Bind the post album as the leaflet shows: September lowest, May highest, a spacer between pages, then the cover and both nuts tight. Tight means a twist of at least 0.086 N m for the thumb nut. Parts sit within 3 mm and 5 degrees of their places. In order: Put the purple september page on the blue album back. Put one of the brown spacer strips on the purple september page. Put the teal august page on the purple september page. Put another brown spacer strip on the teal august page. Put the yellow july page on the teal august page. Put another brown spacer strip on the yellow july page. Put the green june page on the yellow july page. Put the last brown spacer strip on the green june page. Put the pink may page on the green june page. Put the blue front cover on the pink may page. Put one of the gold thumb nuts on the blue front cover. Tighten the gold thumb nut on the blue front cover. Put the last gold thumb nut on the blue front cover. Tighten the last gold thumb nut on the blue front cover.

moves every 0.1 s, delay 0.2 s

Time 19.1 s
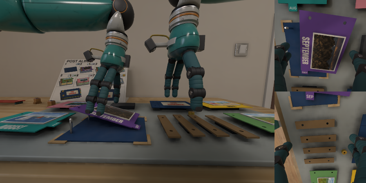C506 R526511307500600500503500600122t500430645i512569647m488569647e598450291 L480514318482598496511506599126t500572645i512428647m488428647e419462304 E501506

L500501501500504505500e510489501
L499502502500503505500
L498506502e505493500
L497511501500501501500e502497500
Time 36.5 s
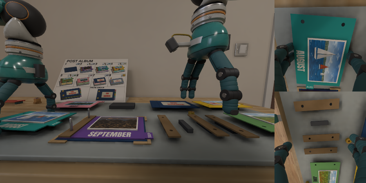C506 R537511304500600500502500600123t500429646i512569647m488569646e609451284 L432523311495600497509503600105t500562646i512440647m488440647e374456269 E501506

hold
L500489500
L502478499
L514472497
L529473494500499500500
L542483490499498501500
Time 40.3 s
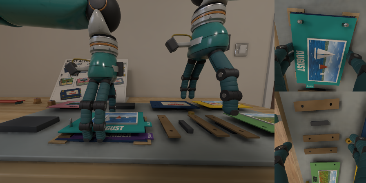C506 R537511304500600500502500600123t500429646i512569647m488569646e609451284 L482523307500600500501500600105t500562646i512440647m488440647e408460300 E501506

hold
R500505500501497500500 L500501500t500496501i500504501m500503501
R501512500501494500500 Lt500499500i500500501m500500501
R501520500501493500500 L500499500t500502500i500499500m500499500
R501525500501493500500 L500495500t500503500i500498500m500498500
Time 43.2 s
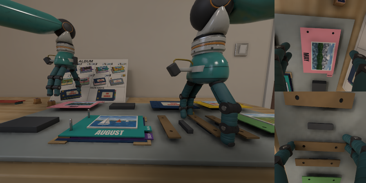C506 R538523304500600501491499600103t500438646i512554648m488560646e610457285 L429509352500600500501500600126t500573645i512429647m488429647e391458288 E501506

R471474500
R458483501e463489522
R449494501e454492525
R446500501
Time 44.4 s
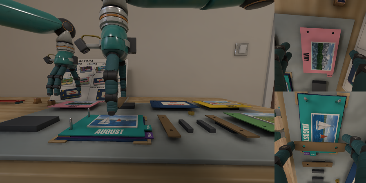C506 R483513306501600501491499600102t500438646i512554648m488560646e554451302 L429508352500600500501500600126t500573645i512429647m488429647e391458288 E501506

R475509501
R488507500
hold
hold
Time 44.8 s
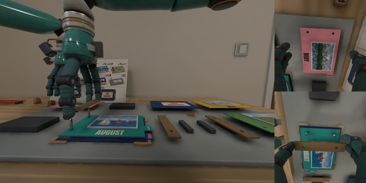C506 R468515306500600502490498600102t500438646i512554648m488560646e542453301 L429509352500600500501500600126t500573645i512429647m488429647e391458288 E501506

hold
hold
R498501501
R495503501
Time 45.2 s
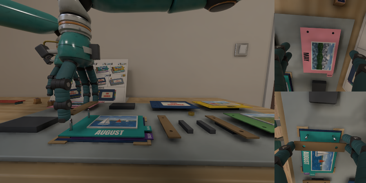C506 R468515306500600502490498600102t500438646i512554648m488560646e543453301 L429509352500600500501500600126t500573645i512429647m488429647e391458288 E501506

R494504501
R495504501
R497504500
R499505500
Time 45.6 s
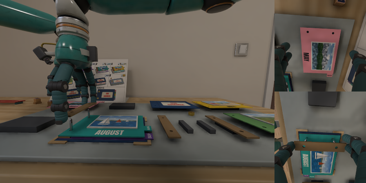C506 R466517307500600502490498600102t500438646i512554648m488560646e540454301 L429509352500600500501500600126t500573645i512429647m488429647e391458288 E501506

R500505500
R500504500
R500504500
R500505500
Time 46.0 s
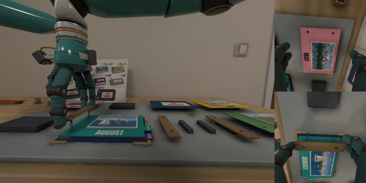C506 R466519307500600502490498600102t500438646i512554648m488560646e540455301 L429509352500600500501500600126t500573645i512429647m488429647e391458288 E501506

R500505500
R500503500
R500502500
hold
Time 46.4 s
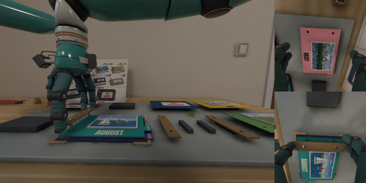C506 R466521307500600502490498600102t500438646i512554648m488560646e540456301 L429509352500600500501500600126t500573645i512429647m488429647e391458288 E501506

hold
hold
R500503500499501500500
R500506500
R500508500499500500500
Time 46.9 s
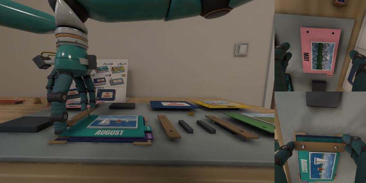C506 R466521307500600501491499600102t500438646i512554648m488560646e540457301 L429509352500600500501500600126t500573645i512429647m488429647e391458288 E501506

R500507500t500504501m500493501
R500505500499500500500t500501500m500498500
Rt500499500i500501500m500501500
R500499500t500498500i500503500m500502500
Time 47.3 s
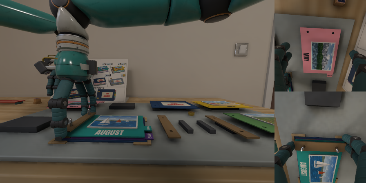C506 R466524307500600500491500600103t500438646i512554648m488561646e540459302 L429509352500600500501500600126t500573645i512429647m488429647e391458288 E501506

R500495500t500497500i500504500m500503500
R501484500t500496500i500505500m500504500
R504474501t500498500i500506500m500502501
R517471506t500494500i500513499m500507500e516482500
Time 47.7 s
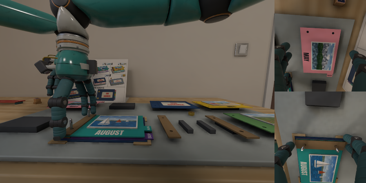C506 R466521307500600500491500600110t500434646i512558648m488564646e540458301 L429509352500600500501500600126t500573645i512429647m488429647e391458288 E501506

R531475512e530483502
R543485516t500496500m500504500
R547495518500501500500
R549500519
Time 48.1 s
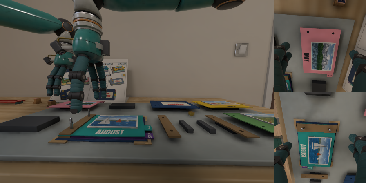C506 R478511311500600500491500600125t500428645i512570647m488571646e552451302 L429508352500600500501500600126t500573645i512429647m488429647e391458288 E501506

R549500520i500501500
R550500519500501499500e543500496
R549500519e541499493
R549500519499501500500e540501491
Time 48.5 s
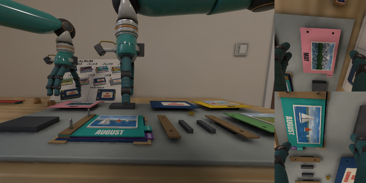C506 R499511319500600500492500600126t500428645i512571647m488571646e572452301 L429509352500600500501500600126t500573645i512429647m488429647e391458288 E501506

R549500519e538503490
R549499519500501500500e535502488
R549499519e533502487
R549500519e531502486
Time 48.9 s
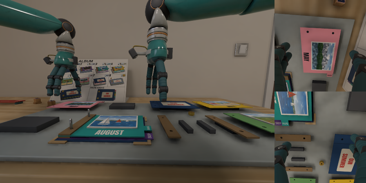C506 R520511327500600500494500600126t500428645i512571647m488571646e589453297 L429509352500600500501500600126t500573645i512429647m488429647e391458288 E501506

R549500519500501499500e528503486
R549500519e525503486
R549500519500501500500e524502485
R549499519e521502486
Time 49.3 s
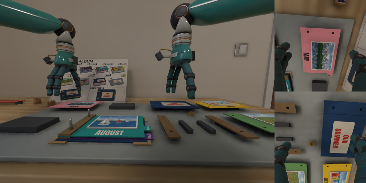C506 R542511335500600500495500600126t500428645i512571647m488571646e601455290 L429509352500600500501500600126t500573645i512429647m488429647e391458289 E501506

R549499519500501500500e516501489
R549500519
R547499518501501500500
R540501515
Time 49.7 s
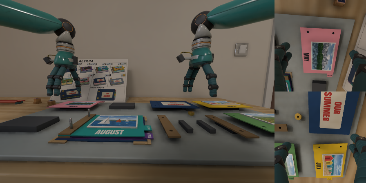C506 R563511344500600499496501600126t500428645i512571647m488571646e609455285 L429509352500600500501500600126t500573645i512429647m488429647e391458288 E501506

R530500512
R517500507
hold
hold
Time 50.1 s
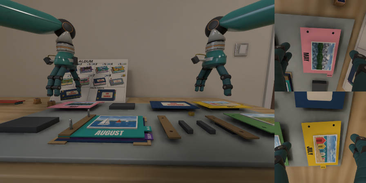C506 R577511349500600500497500600126t500428645i512571647m488571646e612457283 L429509352500600500501500600126t500573645i512429647m488429647e391458288 E501506

hold
hold
R504507500501500501500
R508515501502500503500
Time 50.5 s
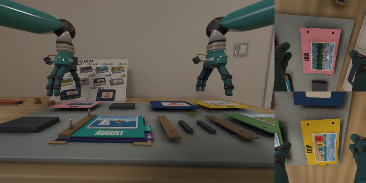C506 R577511349500600500497500600126t500428645i512571647m488571646e612457283 L429509352500600500501500600126t500573645i512429647m488429647e391458288 E501506

R510523501503500504500
R509527501503500503500
R505525501e505507497
R502520501e501504500
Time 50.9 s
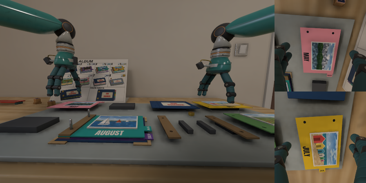C506 R580520349496600503497496600126t500428645i512571647m488571646e616461280 L429509352500600500501500600126t500573645i512429647m488429647e391458288 E501506

R500511500
hold
hold
hold
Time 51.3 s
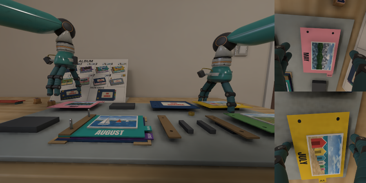C506 R580525349495600504497496600126t500428645i512571647m488571646e616462280 L429509352500600500501500600126t500573645i512429647m488429647e391458288 E501506

Rt500509500i500492500m500491500
Rt500512500i500488500m500487500
Rt500511500i500489500m500488500
Rt500500501i500501500m500500501
Rt500501502i500501501m500499502
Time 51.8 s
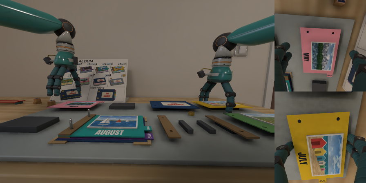C506 R581525349495600504497496600106t500437645i512561647m488561646e616462280 L429509352500600500501500600126t500573645i512429647m488429647e391458288 E501506

Rt500506502i500497501m500495502
Rt500508501i500493501m500492501
Rt500508501
Rm500493500
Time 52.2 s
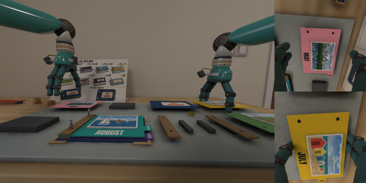C506 R581525349495600504497496600106t500438647i512561648m488560647e616462280 L429509352500600500501500600126t500573645i512429647m488429647e391458288 E501506

Rt500508501
Ri500495501m500493501
Rt500504500i500497500m500496500
R500501500t500499500i500499500m500500501
R500500500t500498500i500501500m500501500
R500498500t500497500i500503500m500503500
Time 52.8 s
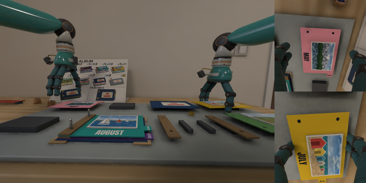C506 R581525349495600504497496600106t500437646i512561647m488561647e616462280 L429509352500600500501500600126t500573645i512429647m488429647e391458288 E501506

R500492500t500497500i500504500m500504500
R500485500t500493500i500508500m500509500
R499476500t500492500i500509500m500509500
R497469499499499500500i500507500m500507500
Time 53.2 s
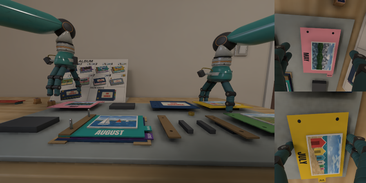C506 R580523349495600504497496600114t500433646i512565647m488565647e616461280 L429509352500600500501500600126t500573645i512429647m488429647e391458288 E501506

R493472500498499498500t500499500i500501500m500501500
R489484500497500496500
R489494500497500496500
R494499500498500497500t500500499
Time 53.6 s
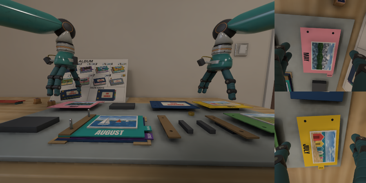C506 R578511349498600502496498600126t500428646i512571647m488572647e613457282 L429509352500600500501500600126t500573645i512429647m488429647e391458289 E501506

hold
hold
hold
R505507500501500502500
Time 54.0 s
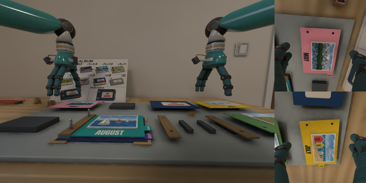C506 R576511349501600500496500600126t500428645i512571647m488571647e611457283 L429509352500600500501500600126t500573645i512429647m488429647e391458289 E501506

R509515500502500504500
R511523499503501504500
R510527499503500503500e512508490
R505525500501500502500e506507495
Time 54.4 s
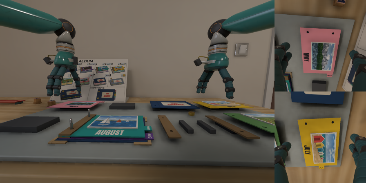C506 R579515349497600502496498600126t500428645i512571647m488571647e615459281 L429509352500600500501500600126t500573645i512429647m488429647e391458288 E501506

R502519501e502507499
R500511500e500504501
R500504500
hold
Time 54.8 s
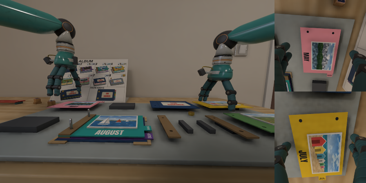C506 R581525349495600503497497600126t500428645i512571647m488571647e616462280 L429509352500600500501500600126t500573645i512429647m488429647e391458288 E501506

hold
Rt500505500i500497499m500497499
Rt500513500i500489499m500489499
Ri500489499m500489499
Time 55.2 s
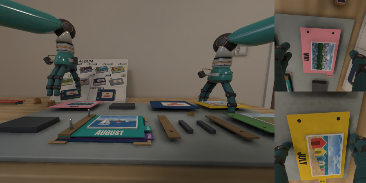C506 R581526349495600503497497600121t500431645i512569647m488569647e616462280 L429509352500600500501500600126t500573645i512429647m488429647e391458288 E501506

Rt500507500i500497500m500497500
Rt500500501i500500501m500500501
Rt500503502i500497502m500496502
Rt500505502i500494502m500494502
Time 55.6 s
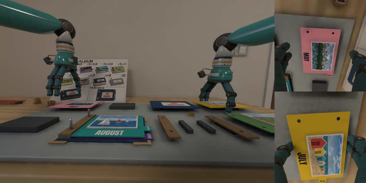C506 R581525349495600503497496600109t500438646i512563647m488563647e616462280 L429509352500600500501500600126t500573645i512429647m488429647e391458288 E501506

Rt500506501
Rt500508501i500494501m500494501
Ri500494500
hold
R500498500
R500489500
R498478499
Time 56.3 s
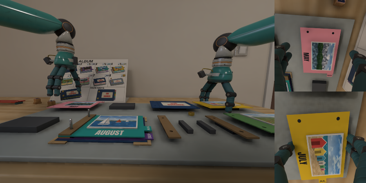C506 R581525349495600503497497600106t500439646i512561647m488561647e616462280 L429509352500600500501500600126t500573645i512429647m488429647e391458288 E501506

R488472493
R475473487
R464482482
R456494478e494492503
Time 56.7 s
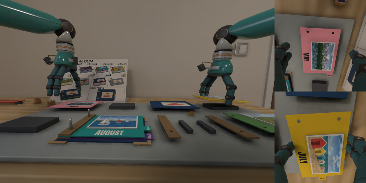C506 R577516347495600504497496600106t500439646i512561647m488561647e616458279 L429509352500600500501500600126t500573645i512429647m488429647e391458288 E501506

R453500477500501500500
R453500477
R453501477
R453500477499501500500
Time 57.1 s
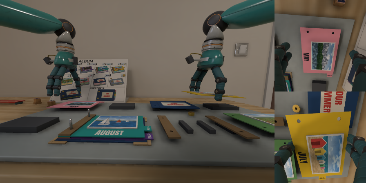C506 R558513338495600504498496600106t500439646i512561647m488561647e612456282 L429509352500600500501500600126t500573645i512429647m488429647e391458288 E501506

R452500476
R452500476e477496517
R453501477e474495517
R453500477500501500500e471496517
